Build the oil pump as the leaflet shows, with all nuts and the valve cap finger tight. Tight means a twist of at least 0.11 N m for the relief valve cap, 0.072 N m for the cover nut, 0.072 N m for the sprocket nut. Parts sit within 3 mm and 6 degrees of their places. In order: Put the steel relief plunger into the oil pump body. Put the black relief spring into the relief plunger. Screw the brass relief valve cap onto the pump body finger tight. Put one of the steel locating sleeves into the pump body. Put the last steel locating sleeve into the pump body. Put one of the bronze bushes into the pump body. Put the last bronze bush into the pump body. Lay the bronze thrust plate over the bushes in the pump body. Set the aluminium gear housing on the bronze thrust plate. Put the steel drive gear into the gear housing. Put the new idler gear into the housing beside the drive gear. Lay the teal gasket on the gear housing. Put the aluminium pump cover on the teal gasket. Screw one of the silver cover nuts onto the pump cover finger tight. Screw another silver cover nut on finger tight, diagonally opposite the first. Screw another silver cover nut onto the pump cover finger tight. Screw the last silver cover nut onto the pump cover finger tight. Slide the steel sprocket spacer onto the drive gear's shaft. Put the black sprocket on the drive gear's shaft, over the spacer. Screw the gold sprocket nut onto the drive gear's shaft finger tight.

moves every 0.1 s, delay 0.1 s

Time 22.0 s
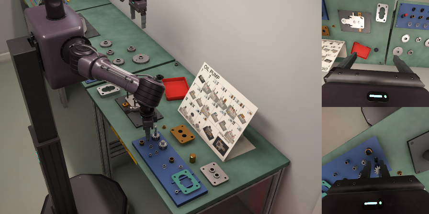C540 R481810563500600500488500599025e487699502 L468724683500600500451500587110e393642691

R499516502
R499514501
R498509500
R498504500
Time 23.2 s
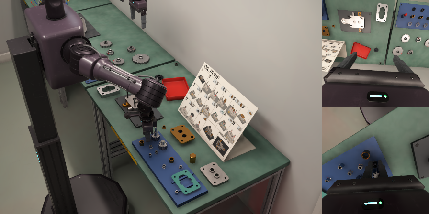C540 R481817564501600501487499599011e488702504 L468725683500600500451500587110e393642691

hold
hold
R498494501
R498488503
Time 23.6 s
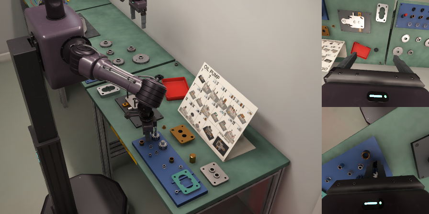C540 R481817564500600501487500599011e488702504 L468725683500600500451500587110e393642691

R497483510500499500500
R497481519e510493517
R496481531
R495482540
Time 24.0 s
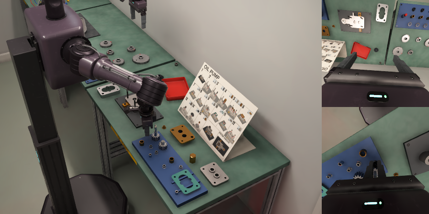C540 R480810570501600501486499599011e491699510 L468724683500600500451500587110e393642691

R494484547499501500500
R494486550
R493488550
R493488549e506500551
